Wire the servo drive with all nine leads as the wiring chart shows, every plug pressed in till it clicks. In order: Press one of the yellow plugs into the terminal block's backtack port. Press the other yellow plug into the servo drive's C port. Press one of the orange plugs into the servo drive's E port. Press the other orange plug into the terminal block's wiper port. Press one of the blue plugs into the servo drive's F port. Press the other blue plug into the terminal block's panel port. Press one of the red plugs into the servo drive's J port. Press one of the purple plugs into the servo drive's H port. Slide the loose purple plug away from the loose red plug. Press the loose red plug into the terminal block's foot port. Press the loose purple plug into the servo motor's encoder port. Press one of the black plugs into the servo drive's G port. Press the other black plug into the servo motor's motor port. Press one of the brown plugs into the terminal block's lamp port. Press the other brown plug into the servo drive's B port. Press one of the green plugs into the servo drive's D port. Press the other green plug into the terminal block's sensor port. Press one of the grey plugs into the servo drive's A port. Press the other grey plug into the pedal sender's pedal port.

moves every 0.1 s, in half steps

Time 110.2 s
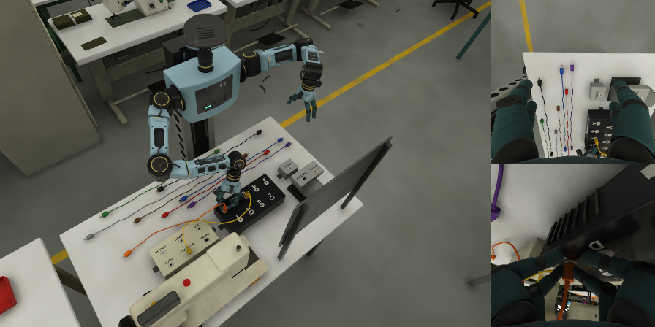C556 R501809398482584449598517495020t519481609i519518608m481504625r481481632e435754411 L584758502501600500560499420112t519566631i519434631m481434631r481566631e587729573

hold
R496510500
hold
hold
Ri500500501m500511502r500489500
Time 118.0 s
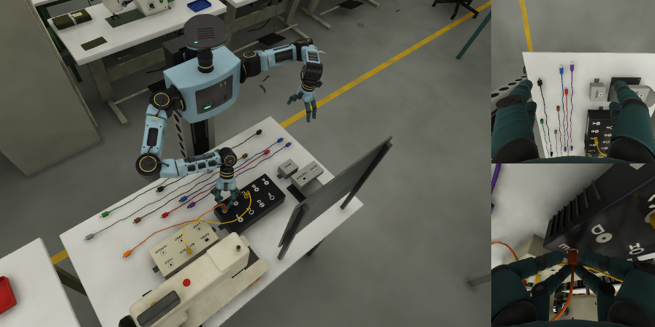C556 R500804397497585448600503500020t519481609i519518608m481509631r481491632e425752411 L584758501501600500560499420112t519566631i519434631m481434631r481566631e587729573

Rm500498497r500502498
Rm500497498r500502500
R497500501m500496499
Rm500495500
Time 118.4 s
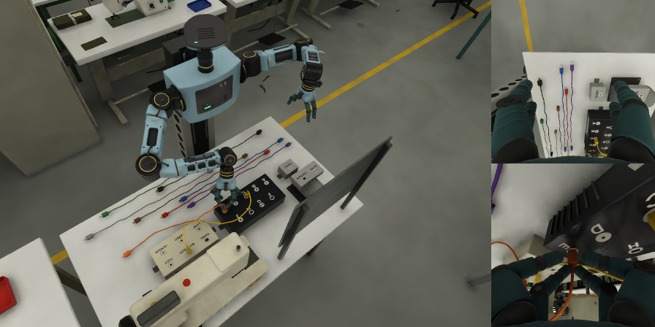C556 R500803398497585448600503500020t519481609i519518608m481509630r481490631e425752411 L584758501501600500560499420112t519566631i519434631m481434631r481566631e587729573

Rm500494501
Rm500493500
Rm500494501
Rm500509500r500491500
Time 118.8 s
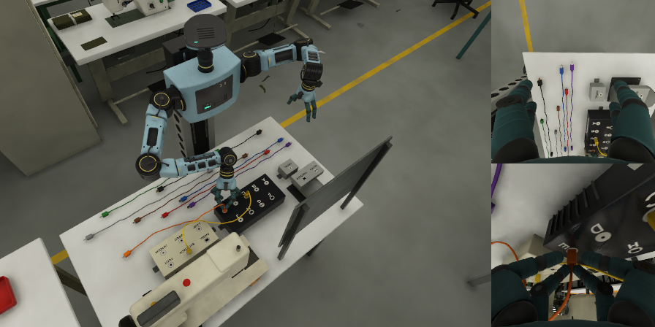C556 R500803398497585448600503500020t519481609i519518608m481506632r481488632e425752411 L584758502501600500560499420112t519566631i519434631m481434631r481566631e587729573

R497502501m500507499r500493499
Rm500507499r500491499
Rm500507498
Rm500509500r500497500
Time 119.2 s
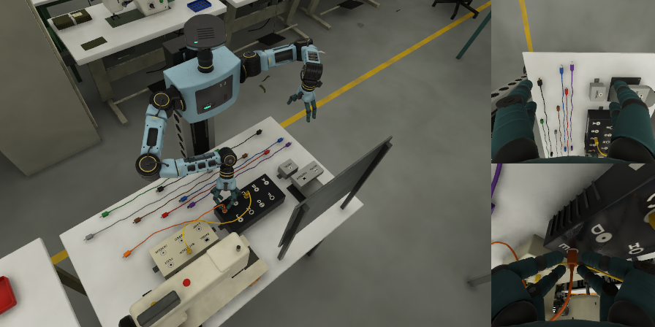C556 R500803398497585448600503500020t519481609i519518608m481514631r481480631e425752411 L584758501501600500560499420112t519566631i519434631m481434631r481566631e587729573

Rm500507500r500499500
hold
hold
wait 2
R499484513
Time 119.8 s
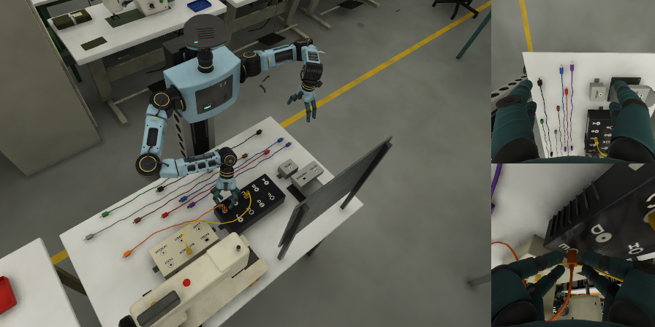C556 R500803398497585448600503500020t519481609i519518608m481521631r481479631e425752411 L584758501501600500560499420112t519566631i519434631m481434631r481566631e587729573

R501468527
R502450543
R500442551
R492442545503492508500e516470494
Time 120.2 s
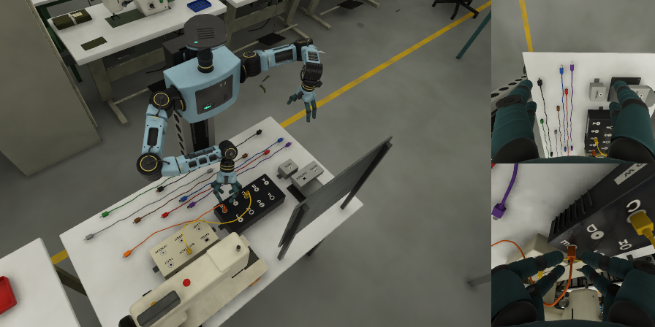C556 R500797403498585448600503500020t519481609i519518608m481521631r481479631e427750410 L584758501501600500560499420112t519566631i519434631m481434631r481566631e587729573

R484446530506484516500e508454493
R473450511509478524500e495442491
R463456498511476527500e481440493
R454460490513474528500e470442497
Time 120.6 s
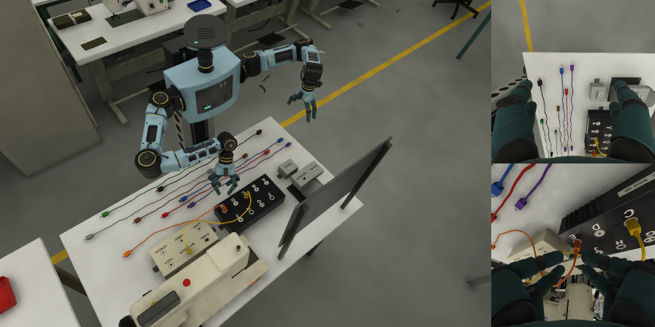C556 R497789407494587451599513511020t519481609i519518608m481521631r481479631e427742409 L584758502501600500560499420112t519566631i519434631m481434631r481566631e587729573

R448462484513474528500e462444500 Le500498500
R444466478513474528500
R442466473513474528500
R440470468512472530500
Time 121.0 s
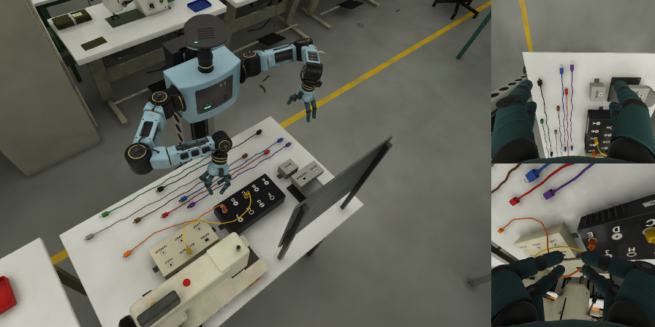C556 R488783404487589456592527527020t519481609i519518608m481521631r481479631e420735409 L584758502501600500560499420112t519566631i519434631m481434631r481566631e587729573

R436472466512472530500
R435478465511472529500
R436482466511474527500
R441488466511474529500
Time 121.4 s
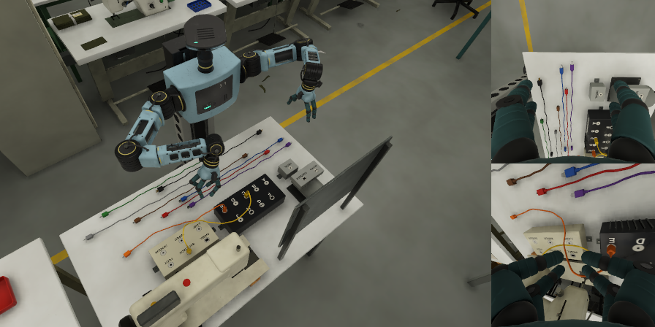C556 R478779398479589460581539544020t519481609i519518608m481521631r481479631e411733411 L584758501501600500560499420112t519566631i519434631m481434631r481566631e587729573

R443492467511474529500
R443494467511474529500
R443496467511472529500
R441500466511472529500
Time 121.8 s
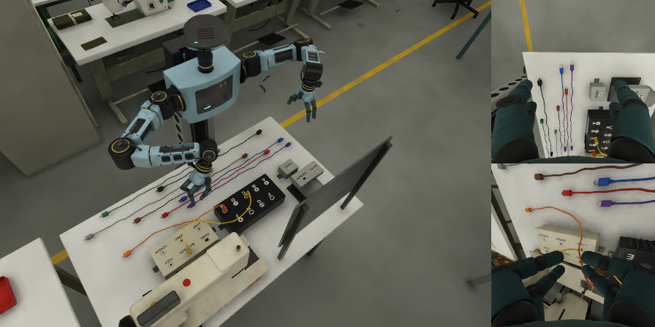C556 R468778393471588462566548559020t519481609i519518608m481521631r481479631e406733413 L584758501501600500560499420112t519566631i519434631m481434631r481566631e587729573

R441502466511472527500
R439504465513474528500
R437506464511474529500e472496513
R436508463511474529500
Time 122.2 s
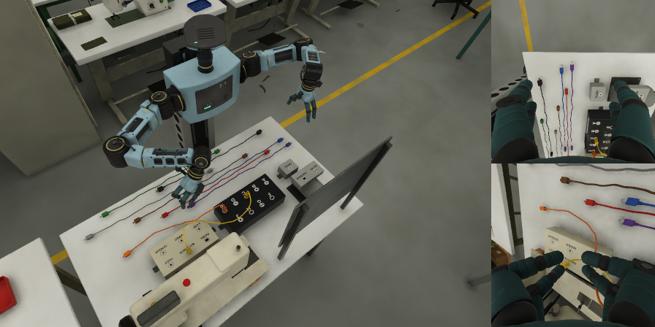C556 R459779388464585463550551570020t519481609i519518608m481521631r481479631e400733415 L583758501501600500560499420112t519566631i519434631m481434631r481566631e587729573

R437508464511472529500
R437510464511472529500
R440512463511472529500
R440514463511474527500
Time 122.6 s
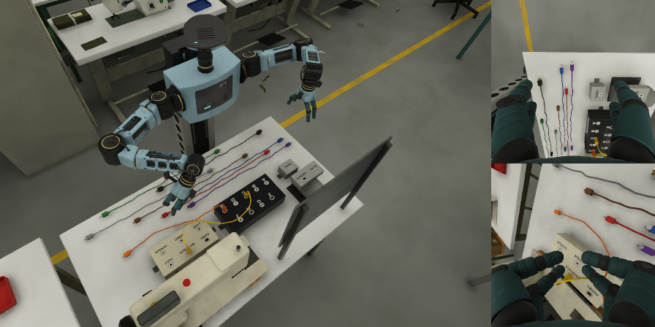C556 R447781381455581462526553581020t519481609i519518608m481521631r481479631e395734418 L583758501501600500560499420112t519566631i519434631m481434631r481566631e587729573

R439516460511474527500
R439516460511472529500
R436516461511472529500
R436518461511472529500
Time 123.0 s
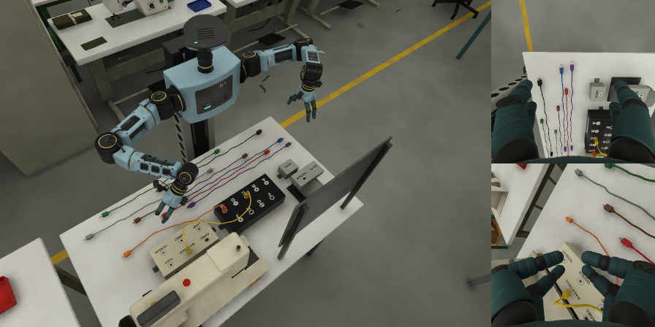C556 R436784374449576460504549587020t519481609i519518608m481521631r481479631e391735420 L583758501501600500560499420112t519566631i519434631m481434631r481566631e587729573

R437520464511472529500
R440522463511472527500
R442526464511472527500
R444526465511472527500
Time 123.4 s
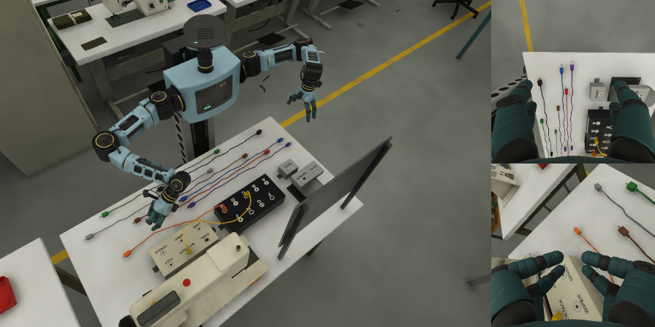C556 R426787368444570456483542589020t519481609i519518608m481521631r481479631e388736423 L583758501501600500560499420112t519566631i519434631m481434631r481566631e587729573

R445526466511472529500
R447526466509472528500
R449528467509472528500
R451532468511472527500
